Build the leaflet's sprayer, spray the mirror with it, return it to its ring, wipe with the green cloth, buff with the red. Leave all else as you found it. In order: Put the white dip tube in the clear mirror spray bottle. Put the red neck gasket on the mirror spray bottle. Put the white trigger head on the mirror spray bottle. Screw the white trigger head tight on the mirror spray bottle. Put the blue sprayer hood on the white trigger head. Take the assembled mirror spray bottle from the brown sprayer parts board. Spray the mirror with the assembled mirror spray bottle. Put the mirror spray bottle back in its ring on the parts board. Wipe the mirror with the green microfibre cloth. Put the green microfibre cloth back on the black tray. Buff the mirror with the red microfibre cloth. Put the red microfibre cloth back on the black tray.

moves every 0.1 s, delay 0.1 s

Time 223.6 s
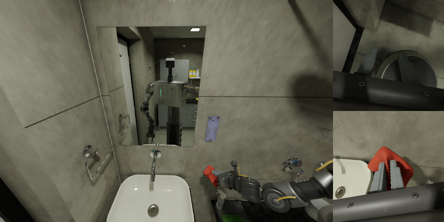C522 R579654374470552580595508530009e641571302 L434740255496585553600500507044e404645176 E476522

R551521503496508498500
R551520506497509498500
R550518509497510498500
R550517512496510497500
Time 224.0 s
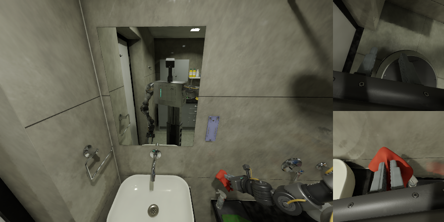C522 R600663376480557580598507519009e641570301 L434740255496585553600500507044e404645176 E476522

R551516513496509497500
R551515513496508497500
R551514512495507497500
R550515509494505496500
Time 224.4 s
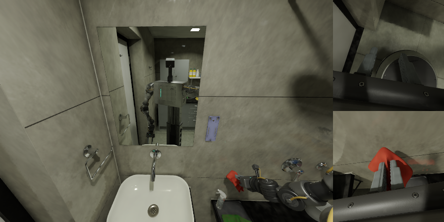C522 R622669381492562578600504507009e641570301 L434740255496585553600500507044e404645176 E476522

R551516503493503496500
R547515499492501497500
R530508498495500498500
R510502499498500499500
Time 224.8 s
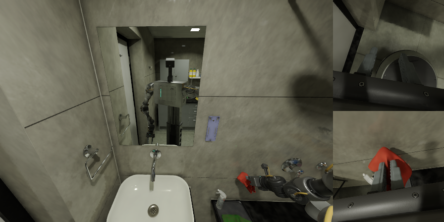C522 R642676383497570572600500504009e640572302 L434740255496585553600500507044e404645176 E476522

R500500499
hold
hold
hold
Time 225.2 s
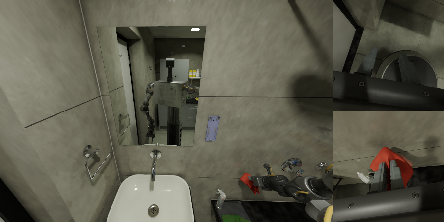C522 R643676382497570571600500504009e640572302 L435740255496585553600500507044e404645176 E476522

L500500500
hold
hold
hold
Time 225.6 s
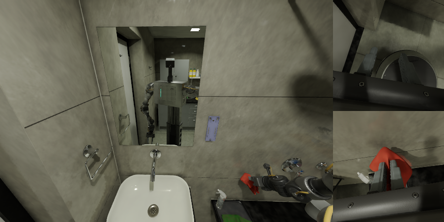C522 R643676382497570571600500504009e640572302 L434740255496585553600500507044e404645176 E476522

R500503500e500503500 L500503500e500503500
R500508500e500509500 L500509500e500509500
R500514500e500514500 L500514500e500514500
R500518500e500518500 L500518500e500518500
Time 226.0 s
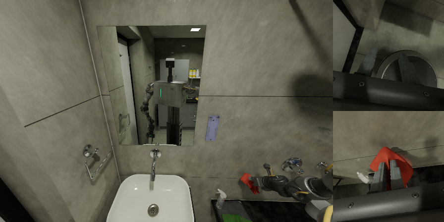C522 R643676383497570571600500504009e640573302 L434740255496585553600500507044e404646177 E476522

R500523500e499522501 L500522500e501521501
R500527500e498526502 L500527500e502523502
R500524500e499524501 L500525500e501522501
R500521500e500521500 L500521500e500521500
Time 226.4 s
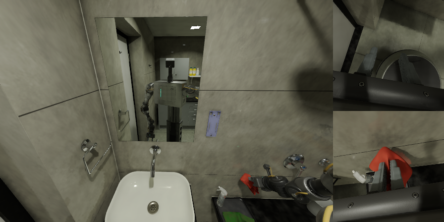C522 R643678383497570571600500504009e640575303 L434742255496585553600500507044e404647177 E476522

R500520499e500520500 L500520499e500520499
R500520499e500521500 L500521499e500520500
R500519500e500520500 L500520500e500520500
R500520500e500520500 L500520501e500520500
